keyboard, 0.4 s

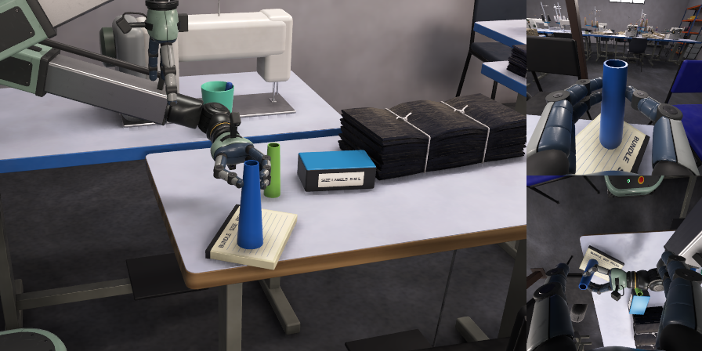R -175 423 1244, 0 100 0, -29 0 96, 126, tips 0 -75 146, 12 74 147, -12 74 147. L -10 590 1183, 34 14 -93, -94 0 -34, 28, tips 0 22 145, 12 -22 146, -12 -24 146. Camera 744, 1 44 90, 100 -3 0

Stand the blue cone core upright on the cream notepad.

L> a1 f1 w1 x14 thumb 0 12 4 index 0 -7 2 middle 0 -8 2
